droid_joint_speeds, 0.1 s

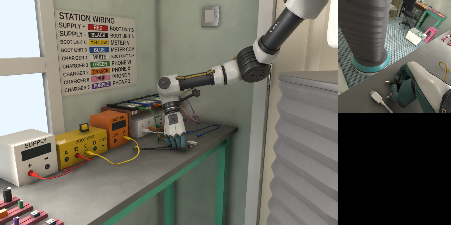R joints 1 48 72 77 -93 -85, 258 -483 -2, -30 -9 -95, 24 96 -16, 2, tips 17 35 106, 18 60 107, 6 44 74, -10 40 66, -21 39 60. Torso joints 433. Base. Camera 494 458 361, -18 -96 -23, -98 18 0

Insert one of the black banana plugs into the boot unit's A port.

[-0.01, 0.01, 0.00, 0.02, 0.01, -0.01, 0.99, 0.000, 0.000, 0.000, 0.002, -0.016, 0.003, 0.000, 0.000, 0.000, 0.000, 0.000, 0.000, 0.000, 0.000, 0.000, 0.000, 0.000, 0.000, 0.00]
